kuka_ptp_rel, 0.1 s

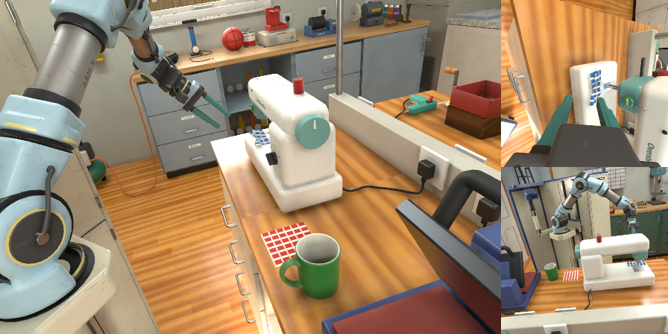R joints -4 43 28 93 -73 60 35, 798 -20 162, 43 -48 -76, 42 -65 64, 40. Torso joints 718. Camera 49 -609 525, 72 48 -50, 49 -86 -13

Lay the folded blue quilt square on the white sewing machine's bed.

PTP_REL {A1 0.04, A2 1.75, A3 1.54, A4 -2.56, A5 -1.11, A6 2.37, A7 3.43}
